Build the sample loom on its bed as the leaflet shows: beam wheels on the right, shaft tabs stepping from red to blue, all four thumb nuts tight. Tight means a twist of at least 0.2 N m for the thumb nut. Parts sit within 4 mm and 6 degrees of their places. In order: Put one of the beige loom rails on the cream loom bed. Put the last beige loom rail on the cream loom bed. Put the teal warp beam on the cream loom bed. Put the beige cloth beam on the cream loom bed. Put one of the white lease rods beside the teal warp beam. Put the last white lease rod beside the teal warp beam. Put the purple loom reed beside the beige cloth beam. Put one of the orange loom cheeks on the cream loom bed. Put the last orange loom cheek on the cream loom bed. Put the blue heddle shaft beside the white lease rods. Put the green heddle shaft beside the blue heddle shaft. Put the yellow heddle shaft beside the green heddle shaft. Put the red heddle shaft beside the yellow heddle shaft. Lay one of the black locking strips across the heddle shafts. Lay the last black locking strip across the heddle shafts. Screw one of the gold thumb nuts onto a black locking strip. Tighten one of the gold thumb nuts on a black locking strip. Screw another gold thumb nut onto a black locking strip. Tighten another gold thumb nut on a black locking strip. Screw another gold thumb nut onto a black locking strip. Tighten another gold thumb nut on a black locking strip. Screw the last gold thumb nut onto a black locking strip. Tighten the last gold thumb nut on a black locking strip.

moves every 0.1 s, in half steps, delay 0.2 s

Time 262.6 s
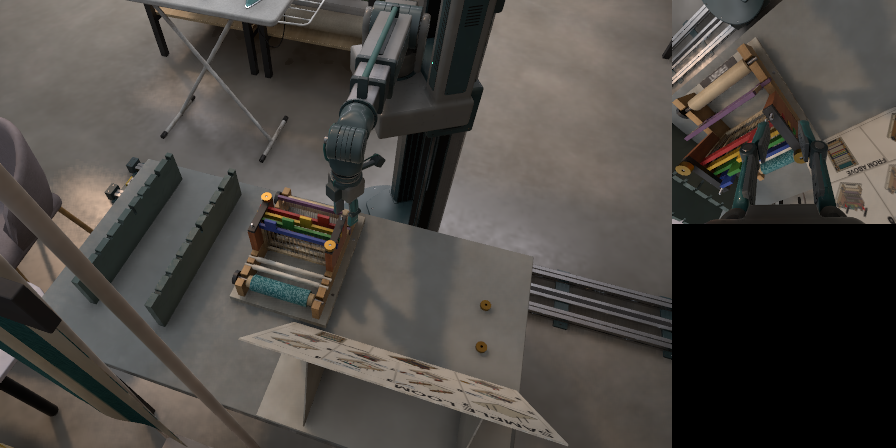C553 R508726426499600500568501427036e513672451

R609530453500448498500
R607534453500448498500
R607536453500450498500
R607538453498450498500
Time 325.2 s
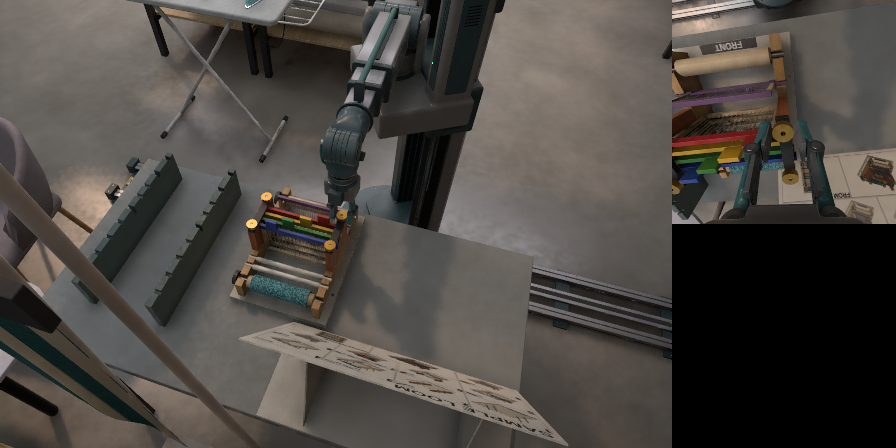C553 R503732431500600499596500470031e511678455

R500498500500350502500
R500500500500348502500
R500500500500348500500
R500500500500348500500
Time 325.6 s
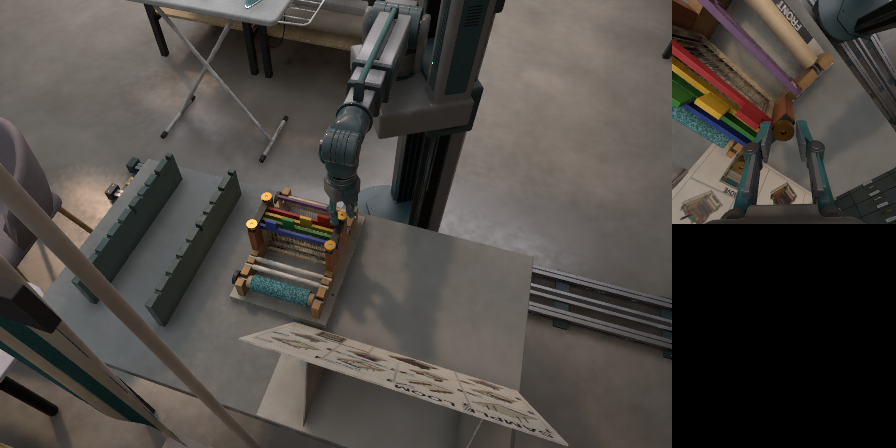C553 R503732430500600499583500556031e511678455

R500500500500350500500
R500502500500350500500
R500502500500350500500
R500502500500348500500
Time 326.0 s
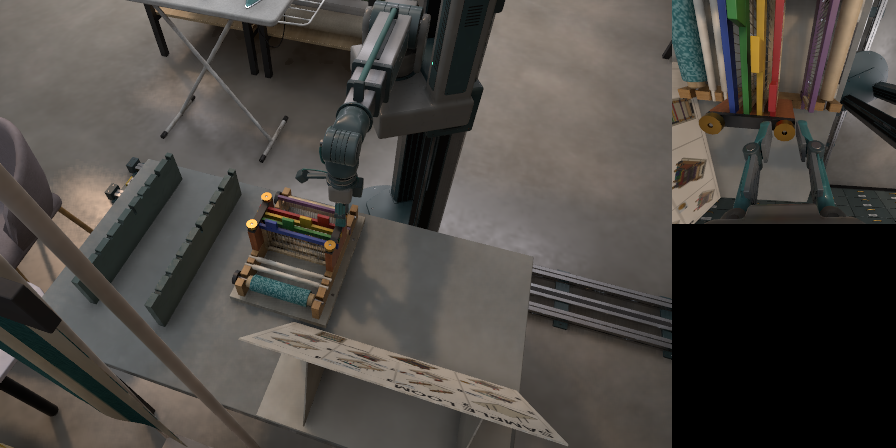C553 R504732430501600500507500600031e511678455

R500500500500356500500
R500500500500398500500
hold
R500500500500482500500
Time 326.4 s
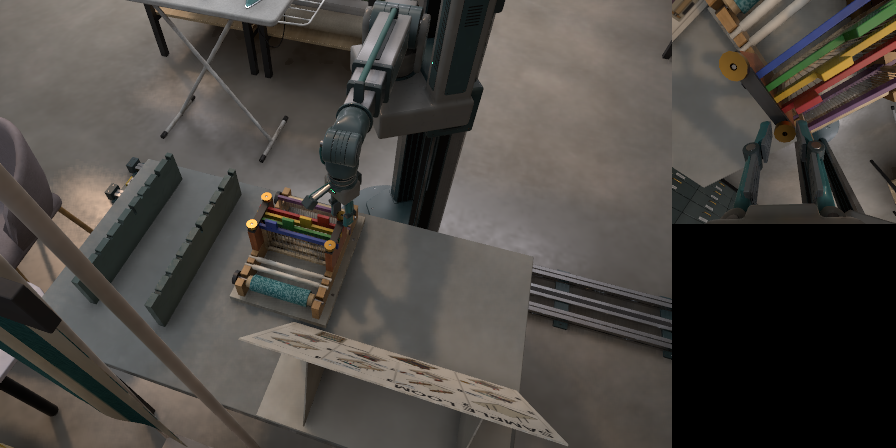C553 R505732430501600500427500569031e511678455

hold
hold
hold
R500500500500550500469
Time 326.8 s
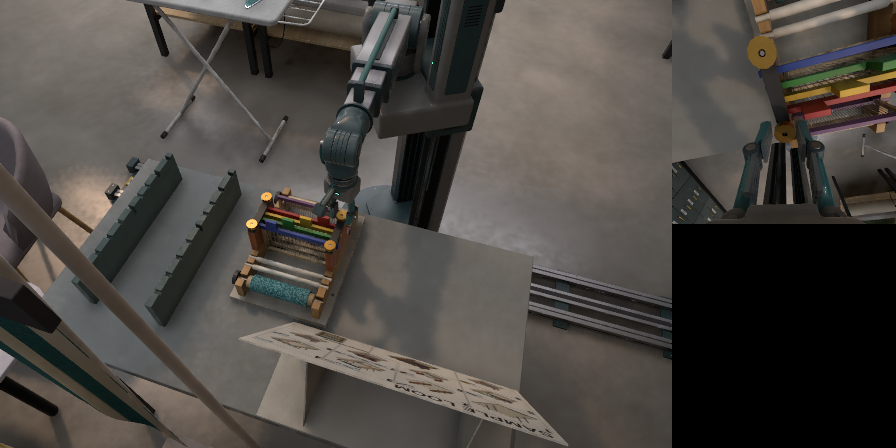C553 R505732430500600500413500550031e511678455

R500500500500600500500
R498500500500638500500
R498500500500648500500
R500500498500650500500
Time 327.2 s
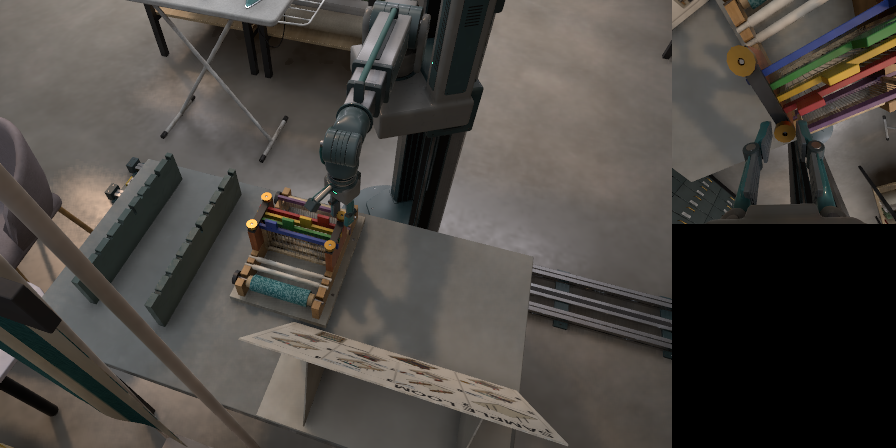C553 R505732430501600500435500576029e511678455

R500498498500650500500
R500498498500652500500
R500498498500652500500
R500498498500652500500
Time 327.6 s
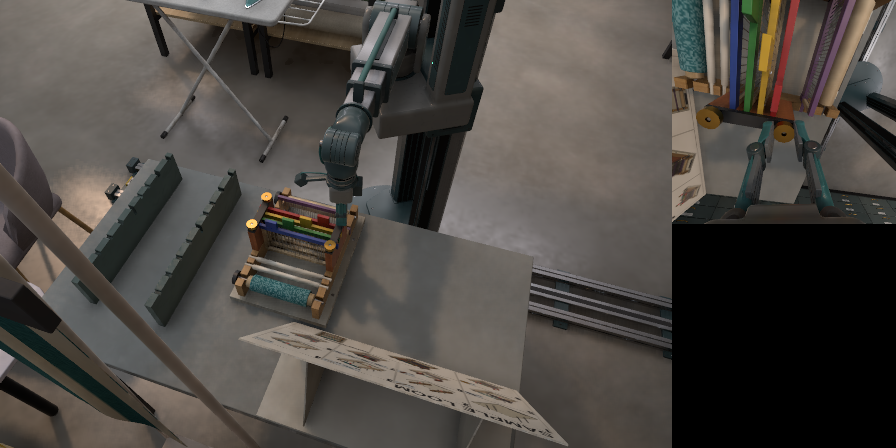C553 R504732430501600500518500598024e511678455

R500498498500650500500
R500498498500650500500
R500498498500650502500
R500498498500652502500
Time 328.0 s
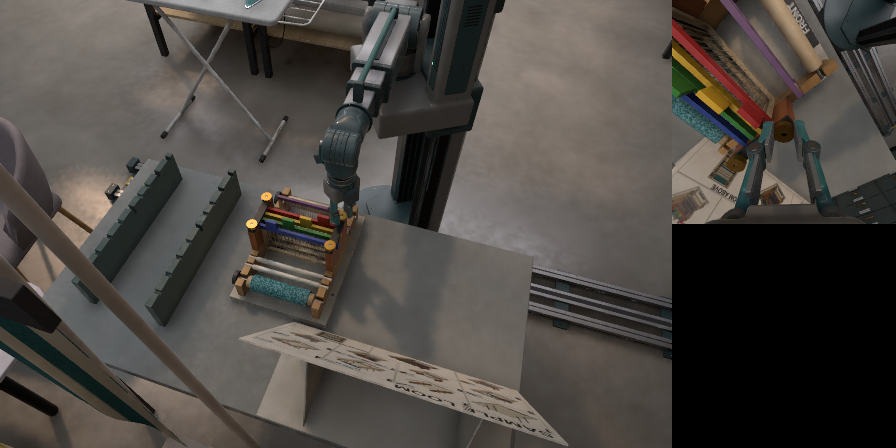C553 R503732431500600500588500547024e511678455

R498498498500652502500
R498498498500652502500
R500498498500652502500
R500498498500652502500
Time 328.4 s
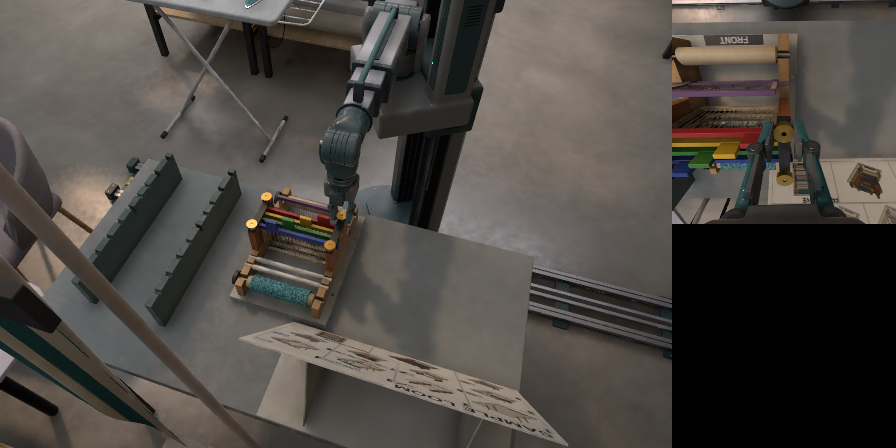C553 R503733431500600500592500460024e511678455

R500500498500650500500
R500500498500650500500
R500500498500650500500
R500500498500652500500
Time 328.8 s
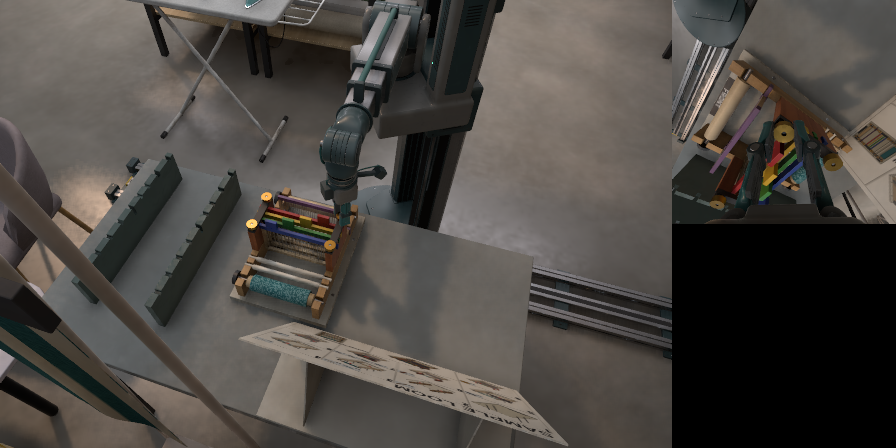C553 R504733432500600500526500403024e511678455

R500500498500652500500
R502500498500652500500
R502500498500652500500
R500500498500650500500
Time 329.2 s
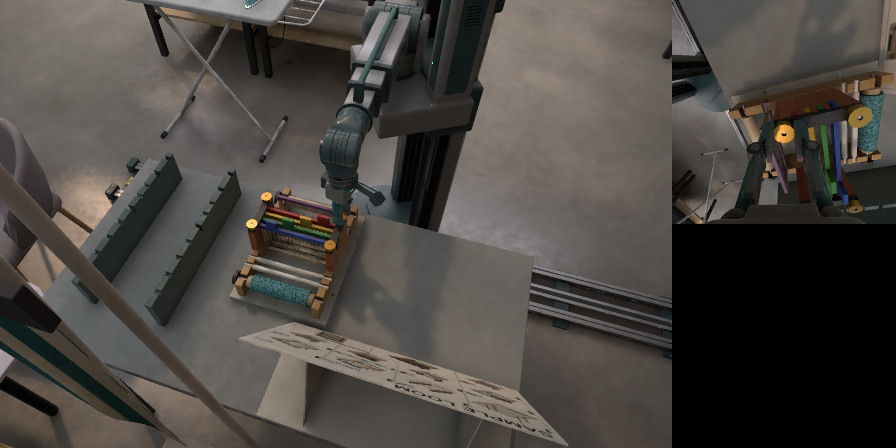C553 R504733432500600501440500420024e511678455

R500500498500642500500
R500500498500602500500
hold
hold
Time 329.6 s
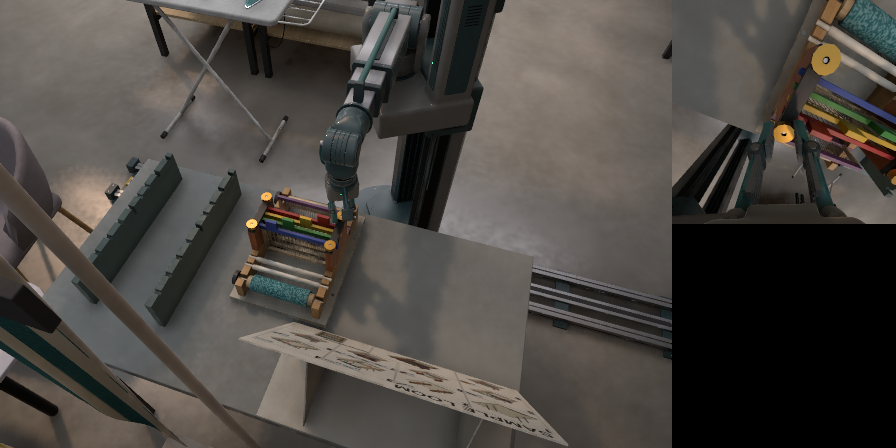C553 R505733431500600501400500493024e511678455

R500498498500504500500
hold
hold
R500500500500450500515
R500500500500400500507
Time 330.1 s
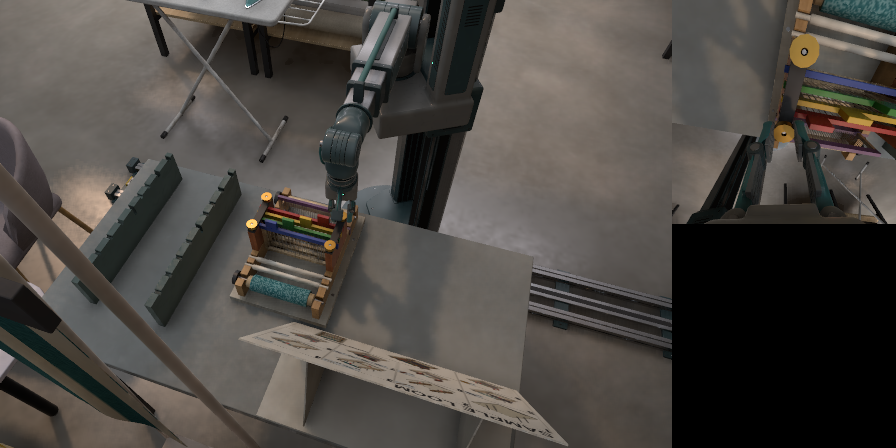C553 R505733431500600501400500508024e511678455

R500500500500362500500
R502498500500352500500
R502498500500350500500
R500500500500348500500
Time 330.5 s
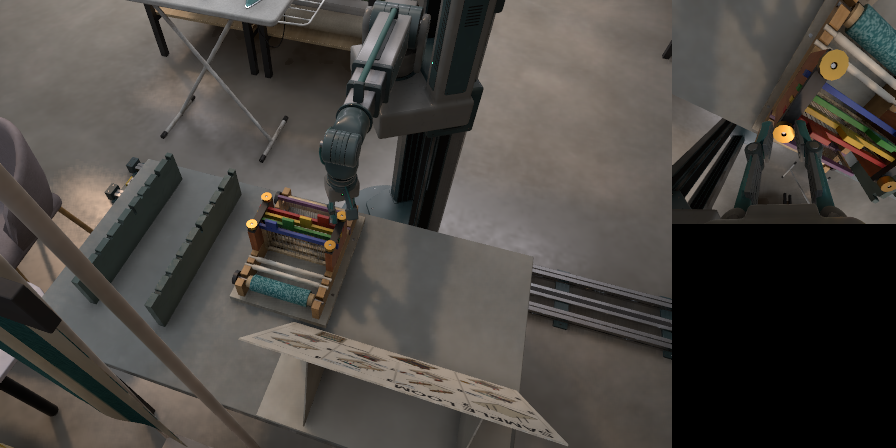C553 R505733431500600501407500464031e511678455

R500500500500348500500
R500500500500348500500
R500500500500350500500
R500502500500350500500
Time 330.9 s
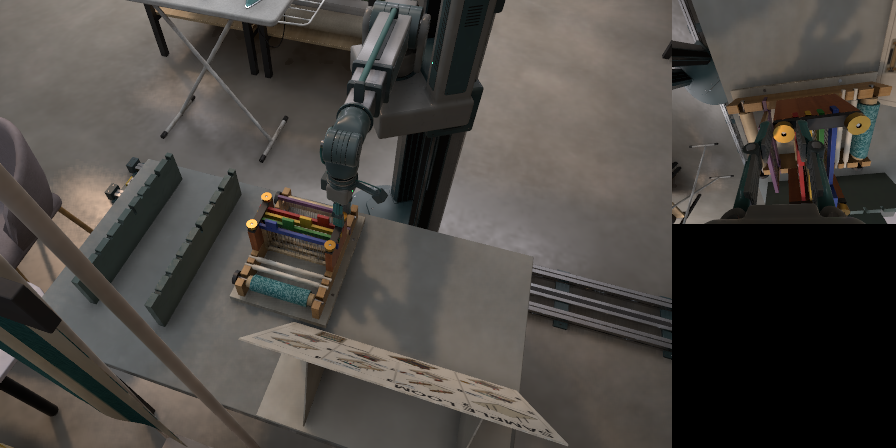C553 R504732432499600501470500405031e511678455

R500502500500350500500
R500500500500348500500
R500500500500348500500
R500500500500348500500
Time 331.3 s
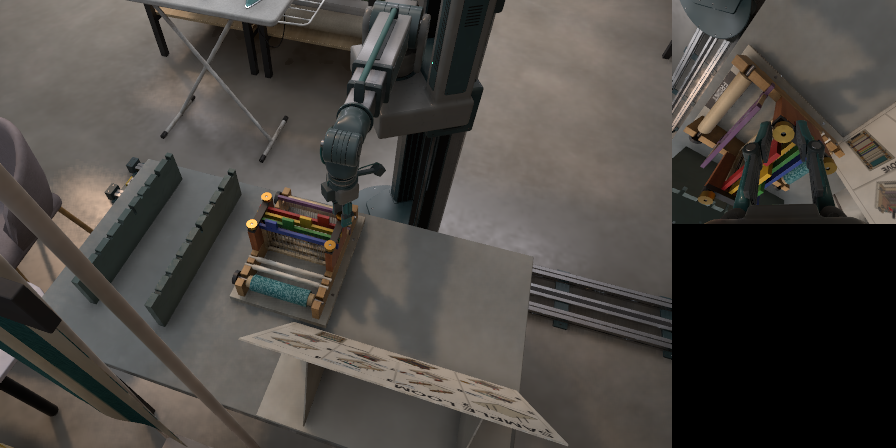C553 R503733432499600500556500417031e511678455

R500500500500350500500
R500498500500350500500
R500498500500350500500
R500500500500348500500
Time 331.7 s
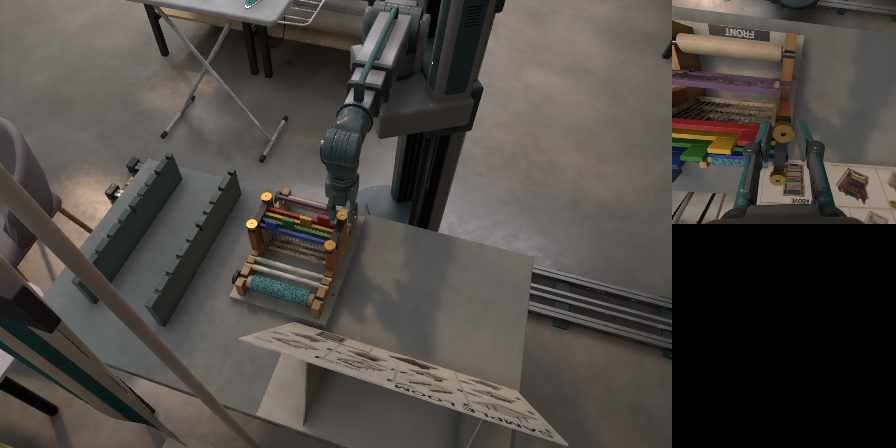C553 R503733431500600499600500492031e511678455

R500500500500348500500
R500500500500348500500
R500500500500350500500
R500500500500350500500
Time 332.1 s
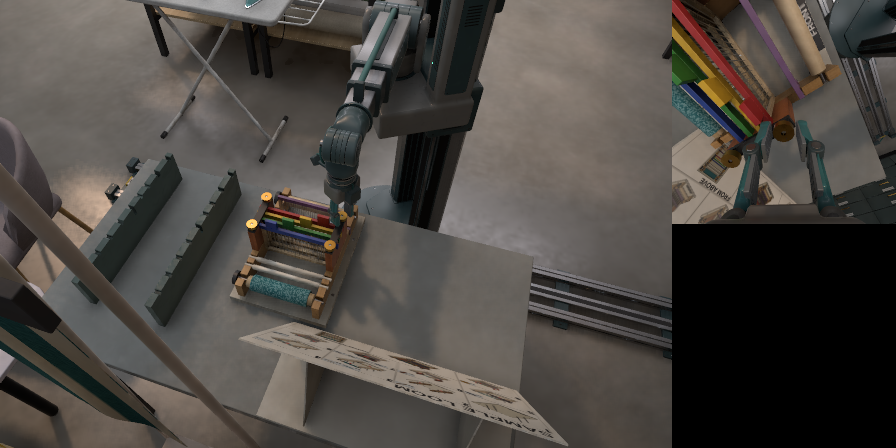C553 R503733430500600499568500573031e511678455

R500500500500350500500
R500500500500348500500
R500500502500348500500
R500500502500356500500
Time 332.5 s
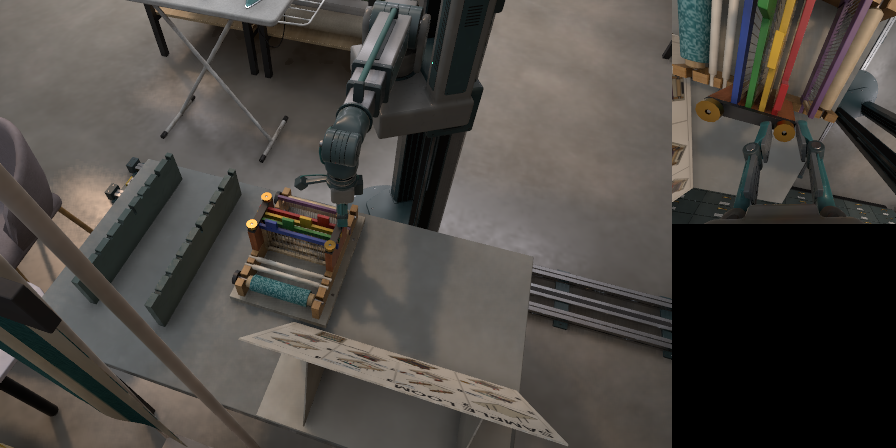C553 R504732430501600500485500599031e511678455

R500500500500398500500
R500500500
hold
hold
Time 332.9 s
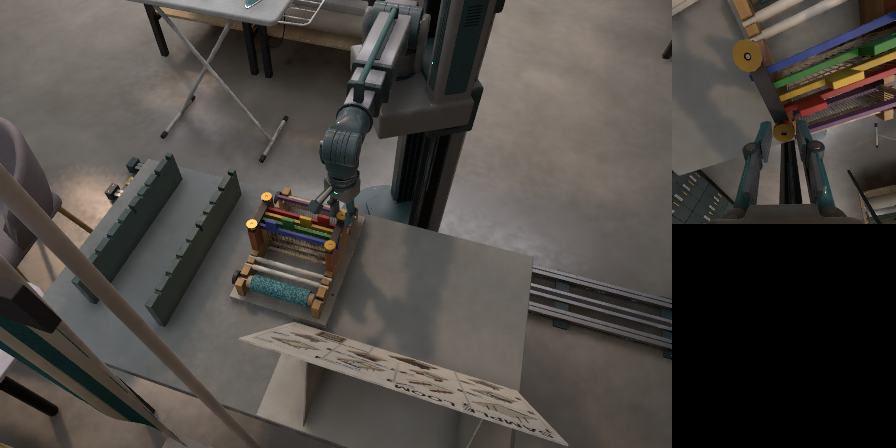C553 R505732431501600501417500556031e511678455

hold
R500500500500550500469
R500498500500600500500
R500500498500636500500
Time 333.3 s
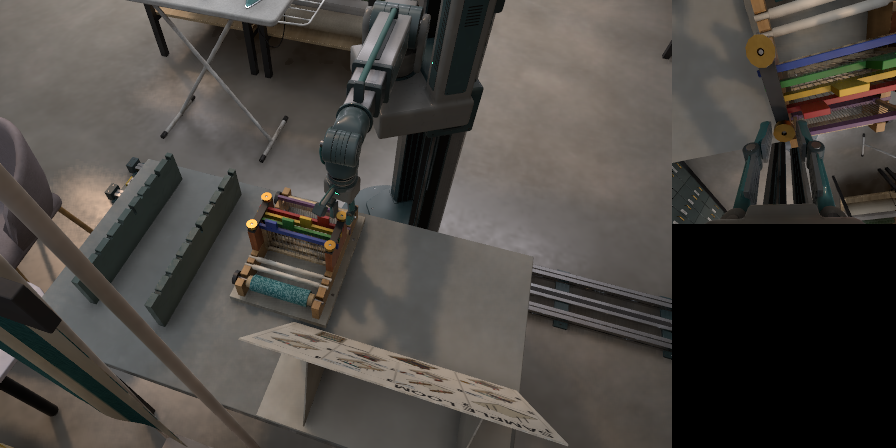C553 R505732431501600501413500550031e511678455

R500500498500648500500
R500500498500650500500
R500500498500650500500
R500500500500650500500
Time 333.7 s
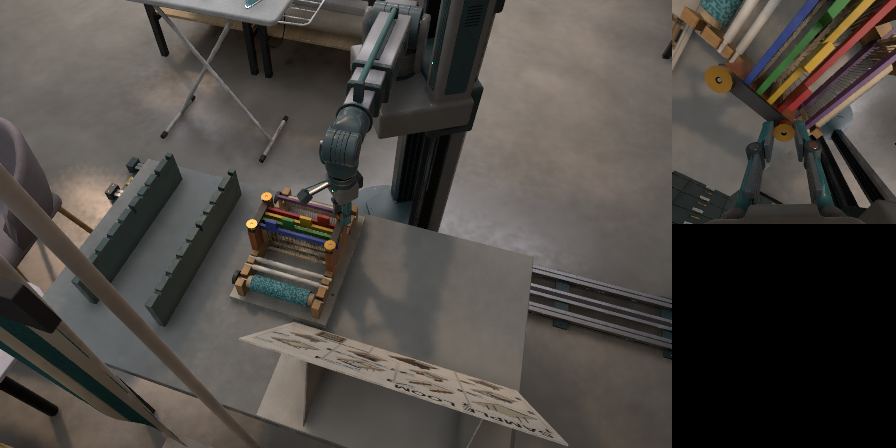C553 R504732430501600500463500593025e511678455

R500500500500652500500
R500500500500652500500
R500500500500652500500
R500500500500650500500
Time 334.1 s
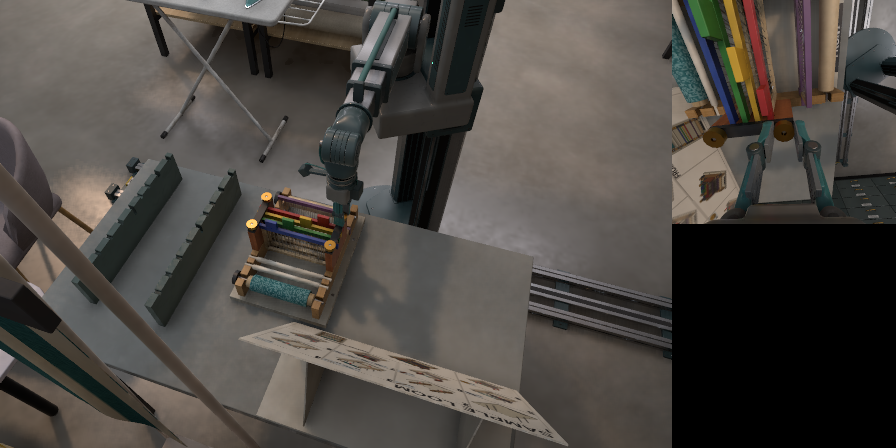C553 R503732430501600499550500587025e511678455

R500500500500650500500
R500500502500652500500
R500500502500652500500
R500500502502652500500
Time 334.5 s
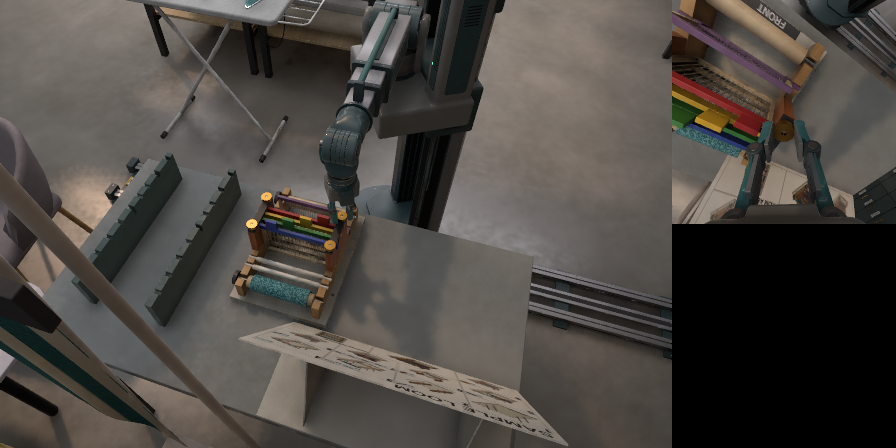C553 R503733431500600499599500515025e511678455

R500500502502650500500
R500500500500650500500
R500500500500650500500
R500500500500652500500
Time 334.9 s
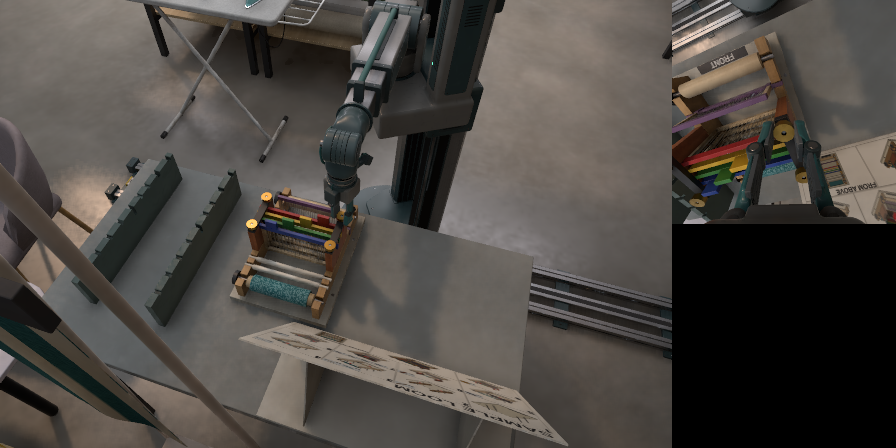C553 R503733432499600500573500432025e511678455

R502500500500652500500
R502500500500652500500
R502500500500652500500
R502500500500650500500
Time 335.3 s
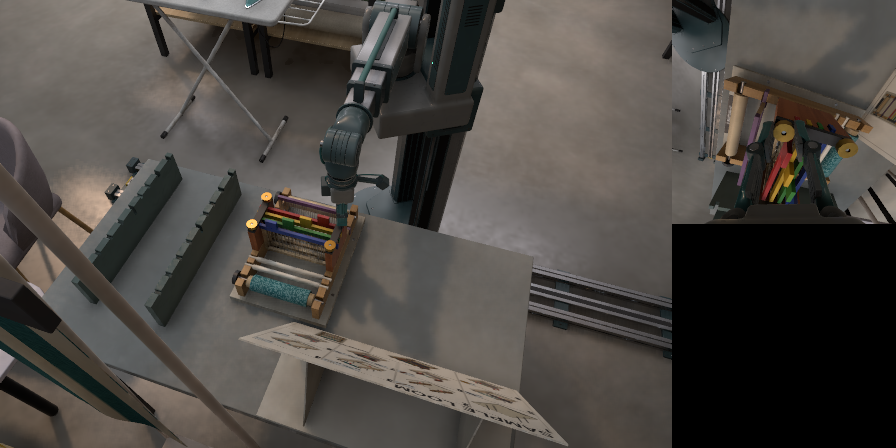C553 R504733432499600500492500400025e511678455

R500500500500650500500
R500500498500650500500
R500500500500644500500
R500500498500602500500
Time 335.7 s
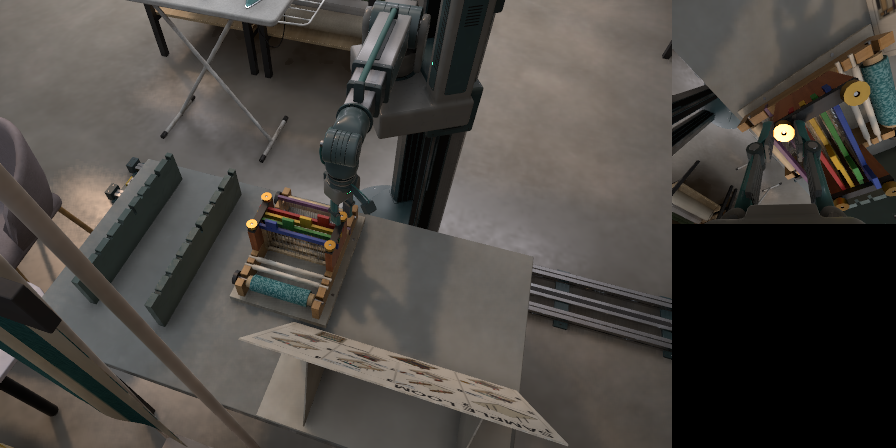C553 R504733432500600501417500444025e511678455

R500500498500554500500
hold
hold
hold
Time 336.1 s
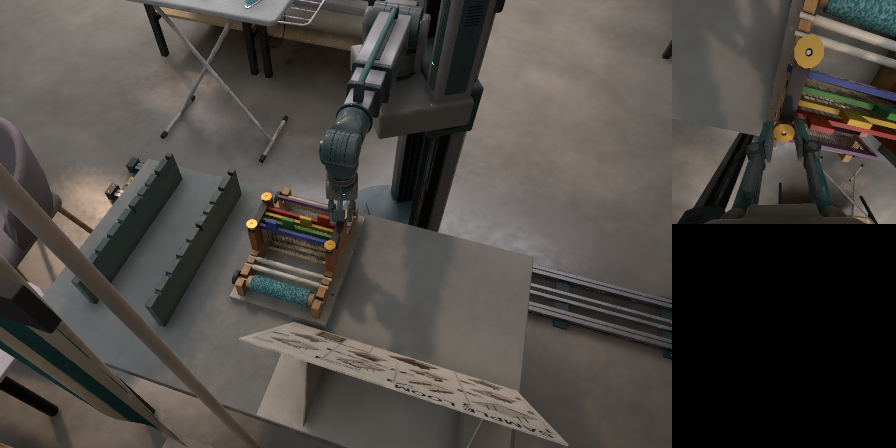C553 R505733431500600501400500506025e511678455

hold
R500500500498450500514
R500500500498400500506
R500500500500362500500
